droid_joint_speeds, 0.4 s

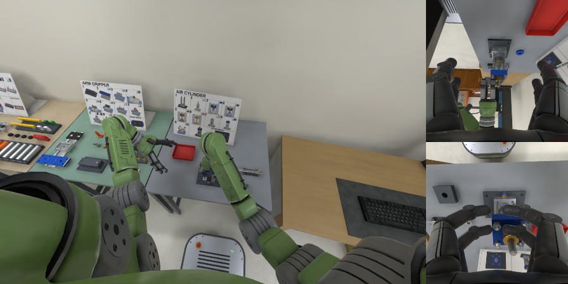R joints -37 3 29 83 115 153 63, 417 58 149, 0 0 -100, 0 100 0, 15, tips 19 -16 131, 18 16 131, -18 16 130, -18 -16 131. L joints 34 -11 72 37 143 165 -96, 449 281 201, 0 -65 -76, 100 0 0, 126, tips 18 74 147, 18 -74 147, -18 -74 147, -18 74 147. Torso joints 830. Base. Camera 106 13 847, 58 8 -81, 14 -99 0

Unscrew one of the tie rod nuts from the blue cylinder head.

[0.00, 0.00, 0.00, 0.00, 0.00, 0.00, 0.00, 0.95, -0.003, 0.012, -0.001, 0.000, -0.011, 0.000, 0.000, -0.012, -0.001, 0.000, 0.012, 0.000, 0.00, 0.00, 0.00, 0.00, 0.00, 0.00, 0.00, 0.00, 0.000, 0.000, 0.000, 0.000, 0.000, 0.000, 0.000, 0.000, 0.000, 0.000, 0.000, 0.000, 0.000, 0.000, 0.000, 0.000]
